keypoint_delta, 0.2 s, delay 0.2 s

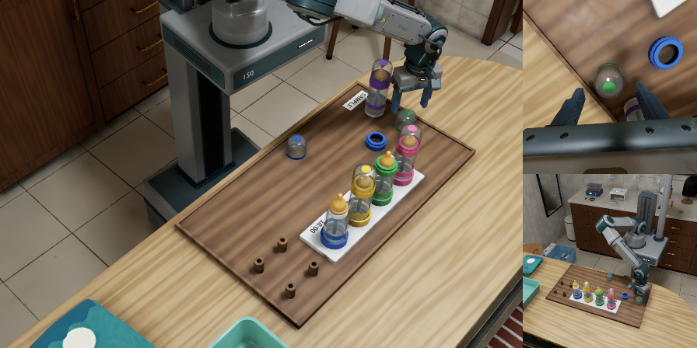R 387 1170 1247, -1 100 0, -95 -1 -30, 70. Base. Camera 1260, 1 76 65, 100 -1 0

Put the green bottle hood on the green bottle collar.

R499506502501500503503501497
